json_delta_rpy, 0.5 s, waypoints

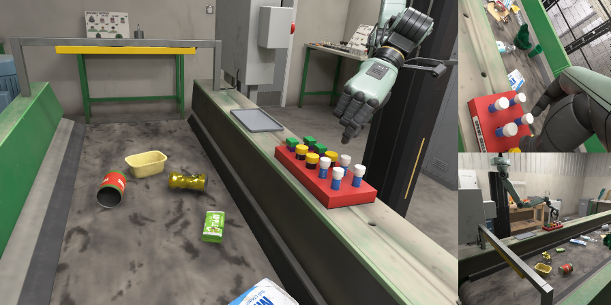R 515 475 333, 17 -19 -97, 82 57 3, 22, tips 19 28 149, 20 85 150, 8 53 89, -14 48 80. Base. Camera 997 1055 590, -29 -86 -41, -95 30 5

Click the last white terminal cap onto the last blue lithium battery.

{"arm": {"position": {"x": -51.2, "y": -46.0, "z": 70.3}, "rotation": {"roll": -0.2, "pitch": 0.2, "yaw": 0.0}, "grip": 0.30, "thumb": {"thumb_x": -0.1, "thumb_y": -9.8, "thumb_z": 0.0}, "index": {"index_x": -0.5, "index_y": 9.3, "index_z": -0.1}, "middle": {"middle_x": -0.1, "middle_y": 0.0, "middle_z": 0.1}, "ring": {"ring_x": 0.0, "ring_y": 0.0, "ring_z": 0.1}}, "base": {"forward": -0.2, "left": 0.0, "turn_left": 0.0}}
